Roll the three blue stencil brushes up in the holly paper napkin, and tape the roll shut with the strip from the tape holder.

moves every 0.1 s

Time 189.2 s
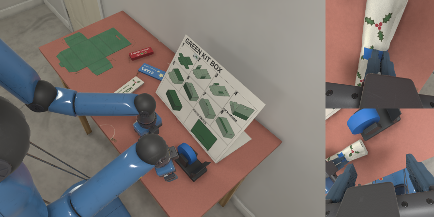C554 R508694335518594527533520408092e432656277 L491724375504600503422505437007e410654373

hold
hold
hold
hold
hold
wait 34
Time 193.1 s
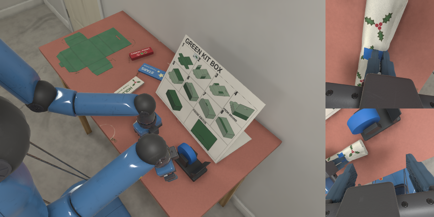C554 R508694335518594527533520408092e432656277 L491724375504600503422505437007e410654373

hold
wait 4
L498498500
L498493500500500500512
L498486501
L497480503500500500534
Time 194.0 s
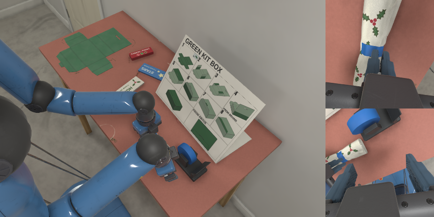C554 R508694335518594527533520408092e432656277 L491720375504600503422505437007e408654373

L494478507500500499500
L491477510500501498539
L489480512500500497500
L488483513500500497520
L488485514500500498500
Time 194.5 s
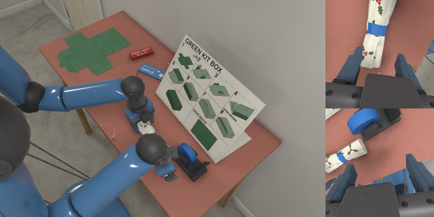C554 R508694335518594527533520408092e432656277 L485708382509600503422509438061e401656374

L487486514500500498511
L486487515500500497500
L485487517500501497510
L483489519500500497500
L482491520500500496508
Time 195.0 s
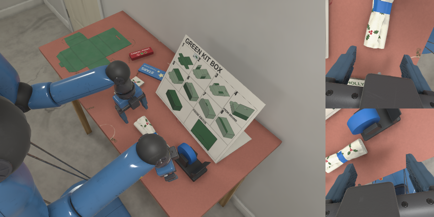C554 R508694335518594527533520408092e432656277 L477702391515599502423513438089e391657375

L483494520500500496500
L484496519500500497504
L488498515501500498500
L492499510501500499500
L497499505
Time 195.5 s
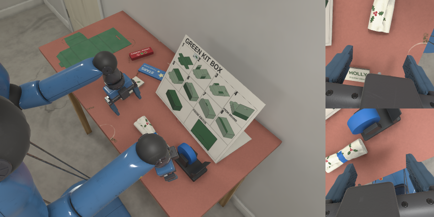C554 R508694335518594527533520408092e432656277 L470700399520598503423517438094e384658373

L499500501500500500500
hold
hold
hold
hold
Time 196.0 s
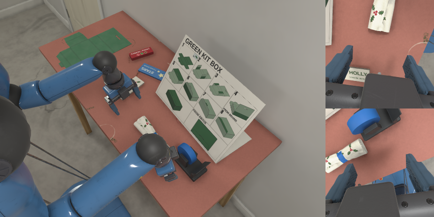C554 R508694335518594527533520408092e432656277 L470700399520598503423517438094e383658373

hold
hold
